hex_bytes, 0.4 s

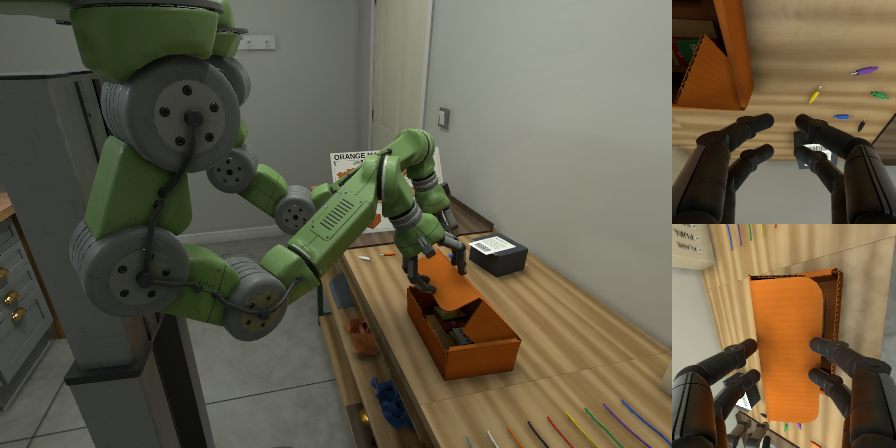R 212 414 649, 54 84 7, -83 54 -10, 52, tips 18 -34 146, 18 34 146, -18 34 147, -18 -34 146. L 268 428 854, 38 92 6, -17 0 98, 21, tips 19 18 146, 18 -18 147, -18 -18 147, -18 19 146. Base. Camera 1464, -1 42 91, 100 2 0

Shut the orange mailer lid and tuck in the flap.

7FF7F780F80080080094F8008008008008008008008008008008008007F580080E800800800D59800800800800800800800800800800800800800800800
